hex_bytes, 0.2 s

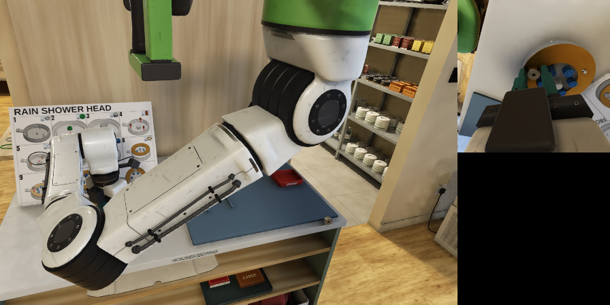R -278 555 630, 1 100 0, -90 1 43, 31. Base. Camera 1463, 3 47 88, 100 -7 0

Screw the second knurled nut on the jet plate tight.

800800800800800800D60800800800
